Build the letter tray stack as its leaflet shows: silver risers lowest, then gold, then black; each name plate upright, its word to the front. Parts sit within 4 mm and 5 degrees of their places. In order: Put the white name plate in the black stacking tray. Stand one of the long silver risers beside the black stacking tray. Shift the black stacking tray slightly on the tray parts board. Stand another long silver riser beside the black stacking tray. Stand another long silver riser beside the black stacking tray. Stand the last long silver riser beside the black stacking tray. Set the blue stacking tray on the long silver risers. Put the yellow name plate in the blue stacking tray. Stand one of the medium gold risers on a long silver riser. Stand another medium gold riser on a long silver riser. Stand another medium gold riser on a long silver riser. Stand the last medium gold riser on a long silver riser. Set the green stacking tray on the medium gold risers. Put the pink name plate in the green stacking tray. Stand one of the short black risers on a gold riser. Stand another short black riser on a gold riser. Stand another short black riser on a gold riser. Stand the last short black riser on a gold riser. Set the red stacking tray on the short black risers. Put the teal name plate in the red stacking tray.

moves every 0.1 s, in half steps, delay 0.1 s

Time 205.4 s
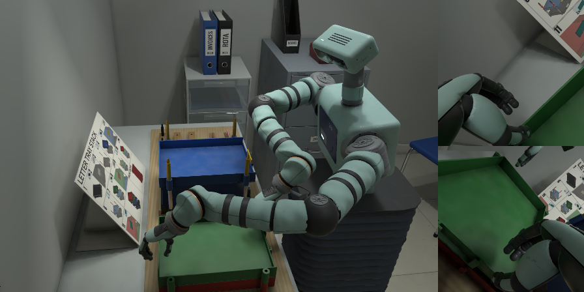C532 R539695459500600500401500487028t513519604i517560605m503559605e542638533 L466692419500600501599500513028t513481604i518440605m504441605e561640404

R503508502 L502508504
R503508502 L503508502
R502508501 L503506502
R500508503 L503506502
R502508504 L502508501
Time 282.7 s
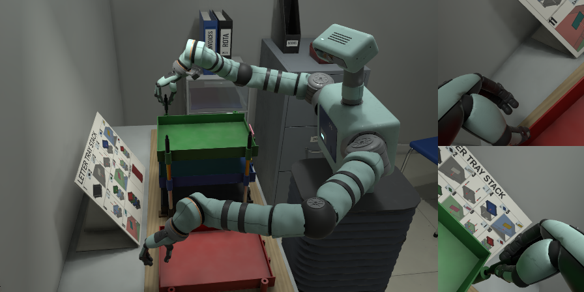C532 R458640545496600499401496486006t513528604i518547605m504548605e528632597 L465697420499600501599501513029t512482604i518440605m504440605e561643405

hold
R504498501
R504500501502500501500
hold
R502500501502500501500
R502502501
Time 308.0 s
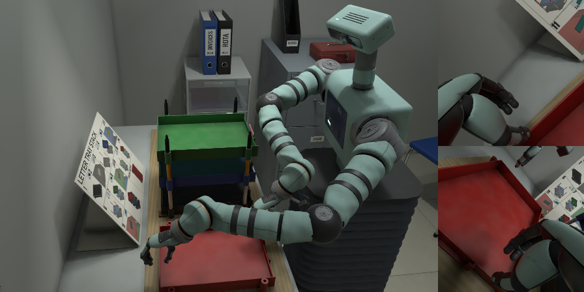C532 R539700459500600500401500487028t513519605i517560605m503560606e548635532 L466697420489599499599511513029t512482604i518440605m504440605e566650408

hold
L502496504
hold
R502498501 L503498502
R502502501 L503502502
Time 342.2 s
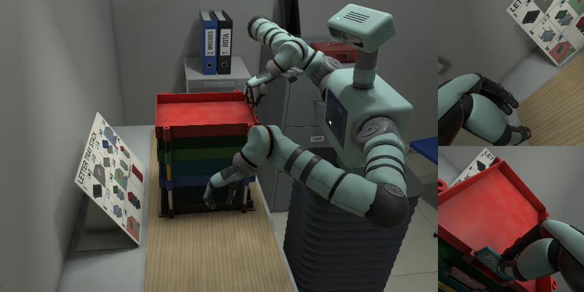C532 R533629524495600504400495502000t513533605i518543606m504546605e542585595 L506655430499600501597500523028t512481605i517440605m503441605e589622391

hold
hold
R502496504502500501500
R502498501504500501500
R503500500506500499500
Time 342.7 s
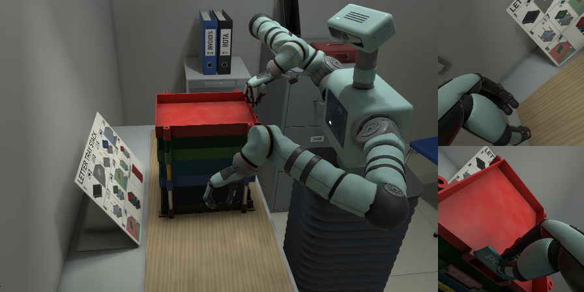C532 R533629525494599508400494501000t513533605i518543606m504546605e543584593 L506655430499600501597500523028t512481605i517440605m503441605e589622391

R503500500506500499500
R500500500506500502500
R502502501506500502500e505488491
R503504502e508486493
R503504502
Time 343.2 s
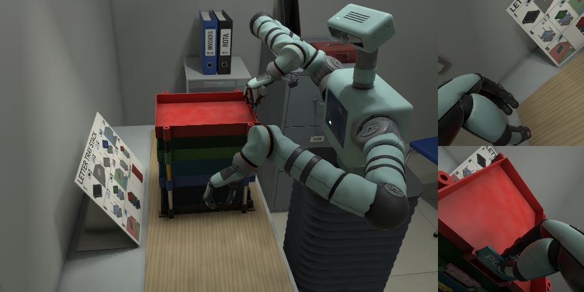C532 R533630524493599514400493501000t513533605i518543606m504546605e544581590 L506655430499600501597500523028t512481605i517440605m503441605e589622391

R503504502
R500504503t505515495i499494497m500496498
R500504503
R503504502
R503504502
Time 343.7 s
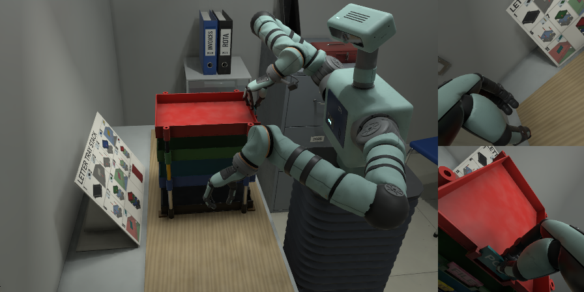C532 R533632524494599514400493501000t513533605i518543606m504546605e544581590 L506655430499600501597500523028t512481605i517440605m503441605e589622392

R503504502
hold
R502498501
hold
hold
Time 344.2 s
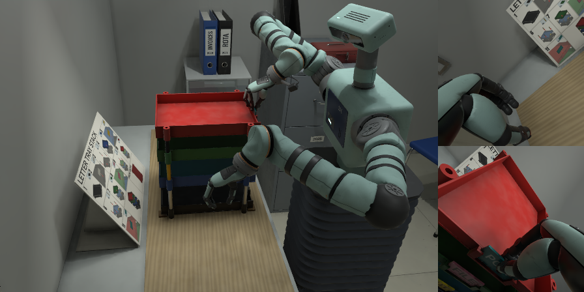C532 R533633524493599514400493501000t513533605i518543606m504546605e543582590 L506655430499600501597500523028t512481605i517440605m503441605e589622392

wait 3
R502498504t504514494i500496498
Rt502507498i500498499m500498499
R503496502t500499500i500501500m500501500
hold
Rt500499500i500502501m500502500
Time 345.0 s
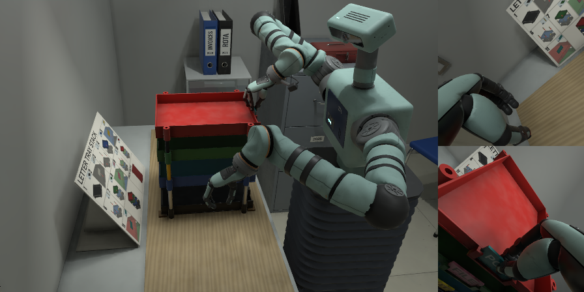C532 R533632524494599514400493501000t513532605i518543606m504546605e544582590 L506655430499600501597500523028t512481605i517440605m503441605e589622391

Rt501499500i500503501m500503500
Rt501498500i500505501m500504500
Rt501492499i500513500m500509500
Rt500488499i500515500m500513500
Rt499487499i500516499m500513500
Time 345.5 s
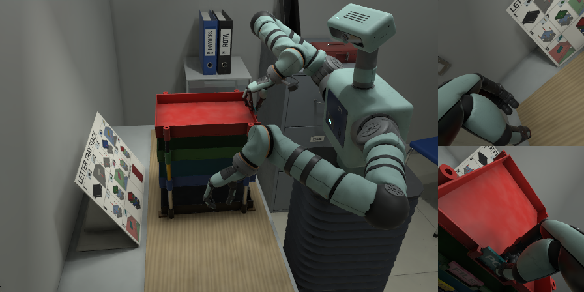C532 R533632524493599514400493501012t514527605i518550607m504553605e544581590 L506655430499600501597500523028t512481605i517440605m503441605e589622391

Ri500510499m500508500
Rt500496500m500502500
hold
R503494502t500499500i500501500m500501500 Lt500502500i500498500m500497500
R502488501t500493500i500507500m500506500 Lt500508500i500492500m500492500
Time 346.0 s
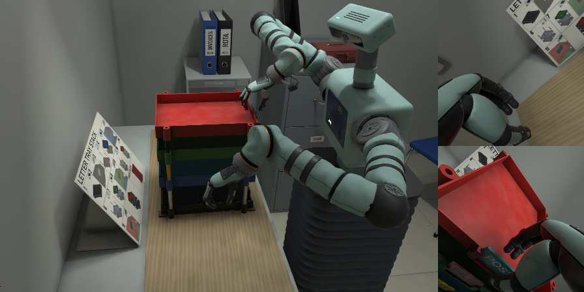C532 R533632524494599514400493501034t513516605i518562606m504562605e544581590 L506655430499600501597500523028t512481605i517440605m503441605e589622391

R502480501t500488500i500512500m500512500 Lt500513500i500487500m500486500
R503468502t500483500i500516500m500516500 Lt500517500i500483500m500483500
R502458504t500482500i500518500m500518500 Lt500519500i500482500m500482500
R501448508t500483499i500513499m500517500 Lt501518498i500485499m500482500
R498446519i500509498
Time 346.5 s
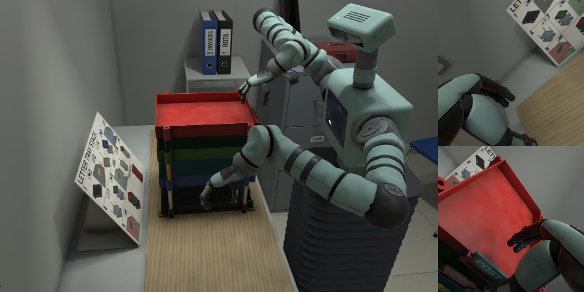C532 R533625524494599514400493501072t513497605i518582606m503581606e547577592 L506655430499600501597500523070t512502605i517419606m503420606e589622391

R494462543497498498500i500505499e507508549 Li500494498
R486480568494496498500e500530577 Li500496499
R480490586492496497500e508540593
R481496595492496497500e516548599
R481498597495496496500e524554598
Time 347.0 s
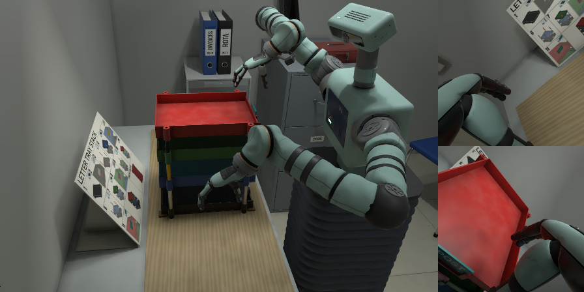C532 R530617537495599510400495499081t513490603i518589604m503590606e550581608 L506655430499600501597500523081t513510603i518410604m503410605e589621392

R480494596494498495500e535554594
R481494592494498495500
R480494589494496498500
R480500589494496498500
R481508592497498498500
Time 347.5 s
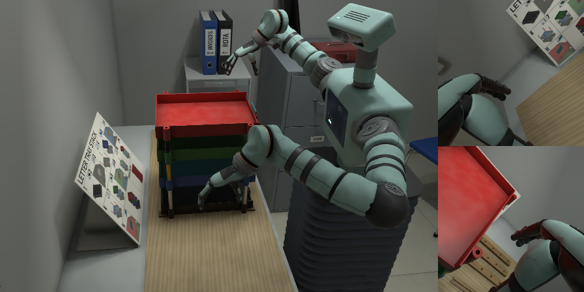C532 R524617563498600502400498495081t513490603i518589604m503590606e561595633 L506655430499600501597500523081t513510603i517411604m503410605e589622391

R480516589498500499500
R478522585498500499500
R475528583
R475530580
R478526572
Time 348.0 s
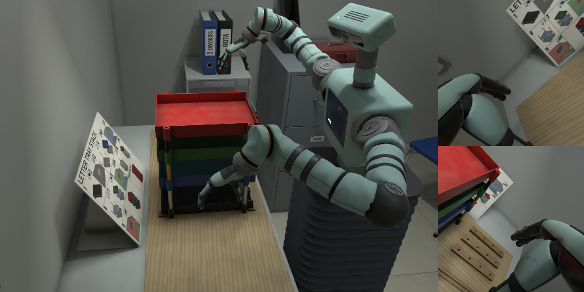C532 R517624589500600499400500494081t513489603i518589604m503590606e583603649 L506655431499600501597500523081t513510603i517411604m503410605e589622391

R483522563
R486518556
R488516547
R490514538
R492512529
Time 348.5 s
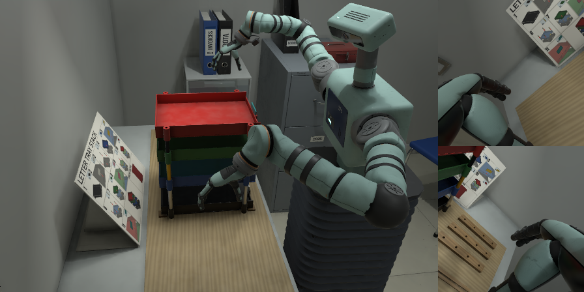C532 R512629604500600500400500494081t513489603i518589604m503590606e593602651 L506655431499600501597500523081t513510603i517411604m503410605e589622391

R497506520
R501502511
hold
R502498501
hold
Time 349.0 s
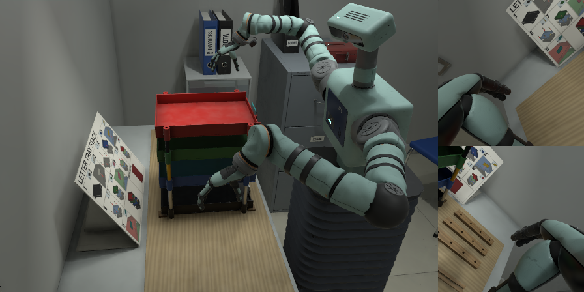C532 R511632609500600500400500494081t513489603i518589604m503590606e595601651 L506655431499600501597500523081t513510603i517411604m503410605e589622392

hold
R503496500
hold
R504496498
hold
R504496498
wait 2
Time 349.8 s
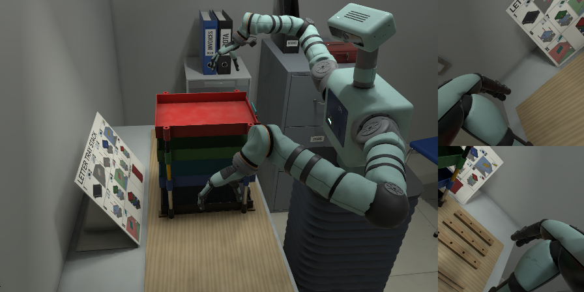C532 R511632609500600500400500494081t513489603i518589604m503590606e595601651 L506655431499600501597500523081t513510603i517411604m503410605e589622392

hold
hold
hold
hold
hold
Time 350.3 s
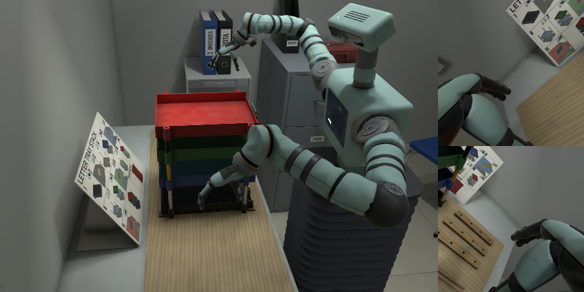C532 R511632609500600500400500494081t513489603i518589604m503590606e595601651 L506655431499600501597500523081t513510603i517411604m503410605e589622392

hold
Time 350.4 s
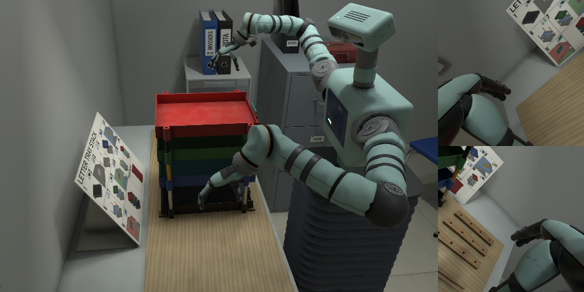C532 R511632609500600500400500494081t513489603i518589604m503590606e595601651 L506655431499600501597500523081t513510603i517411604m503410605e589622392

hold
hold
hold
hold
hold
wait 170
done
